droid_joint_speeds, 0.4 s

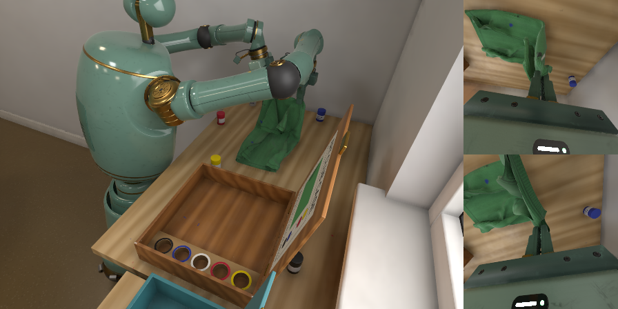R joints 133 42 -110 87 -103 101 -110, 598 -251 173, 7 5 -100, 86 50 9, 4. L joints 110 -5 -73 79 114 -106 60, 524 -151 191, 20 -30 -93, 84 54 1, 4. Torso joints 178. Base. Camera -80 -955 672, 38 68 -63, 88 -48 1

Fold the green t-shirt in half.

[0.00, 0.02, 0.01, 0.02, 0.00, -0.02, 0.01, 1.00, 0.01, -0.01, 0.00, -0.01, 0.00, 0.00, 0.00, 0.95, 0.000, 0.000, 0.000, 0.000]
